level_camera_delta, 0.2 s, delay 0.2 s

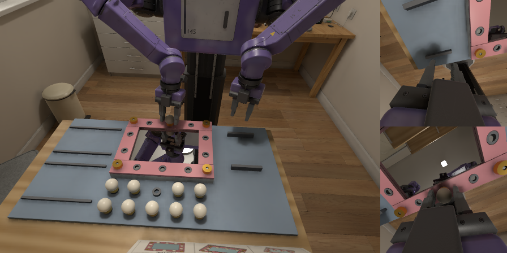R -63 508 557, -5 99 -15, -95 0 31, 45. L 186 451 528, 0 100 0, -89 0 46, 40. Base. Camera 1398, 2 70 72, 100 -3 0

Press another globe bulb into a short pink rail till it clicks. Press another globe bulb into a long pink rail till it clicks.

R488460461502500499505 L458508430495494502507 B500500500
